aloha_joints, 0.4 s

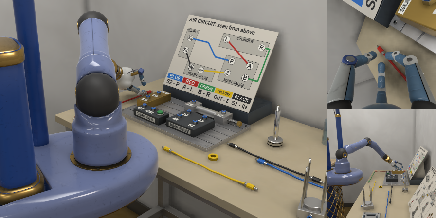R joints -70 68 -3 66 -78 38 -64, 471 594 36, 77 21 -60, -58 -16 -80, 22, tips 0 -21 146, 16 9 146, -15 9 145. Torso joints 580. Base. Camera -334 -1049 731, 44 80 -40, 87 -49 0
[-1.221, 1.179, -0.061, 1.159, -1.361, 0.667, -1.115, 0.15, 0.000, -0.021, 0.146, 0.016, 0.009, 0.146, -0.015, 0.009, 0.145, 0.580, 0.000, 0.000, 0.000]

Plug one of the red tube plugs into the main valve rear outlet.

[-1.161, 1.268, -0.037, 1.008, -1.334, 0.647, -1.217, 0.18, 0.000, -0.021, 0.147, 0.018, 0.010, 0.147, -0.018, 0.010, 0.146, 0.580, 0.000, 0.000, 0.000]
